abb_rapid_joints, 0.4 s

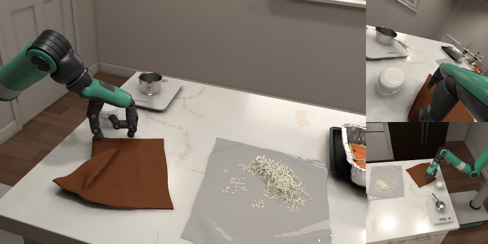R joints 16 4 121 26 -96 -37, 560 -28 40, 2 1 -100, 87 50 2, 39, tips 22 17 153, 21 98 155, 9 55 93. Camera 904 -684 544, -21 82 -53, 96 29 7
MoveAbsJ [16.2,4.1,120.9,26.4,-95.8,-36.6], vmax, fine, tool0;
g_MoveTo 38.9;
Set_thumb [21.5,17.2,153.3];
Set_index [21.0,98.3,155.0];
Set_middle [8.8,54.7,93.1];

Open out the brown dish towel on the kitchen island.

MoveAbsJ [16.5,2.1,121.0,26.0,-93.2,-36.4], vmax, fine, tool0;
g_MoveTo 28.4;
Set_thumb [21.5,23.6,153.3];
Set_index [22.3,88.9,155.0];
Set_middle [8.8,54.8,93.3];
